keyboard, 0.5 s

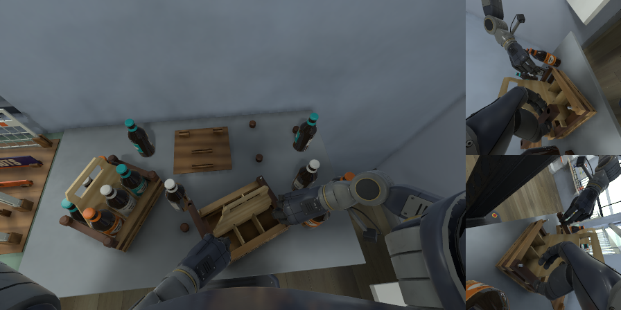R 153 626 187, -15 91 39, -89 5 -45, 30, tips 15 24 125, 24 69 125, 6 69 125, -10 40 66, -22 39 60. L -53 610 76, -15 90 41, -87 8 -48, 15, tips 16 -33 123, 24 -63 125, 6 -63 125, -10 -42 56, -22 -42 51. Base. Head -6 60. Camera 773, 0 87 50, 100 0 0

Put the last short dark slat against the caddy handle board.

L> d10 f28 w1 k4 l2 x15
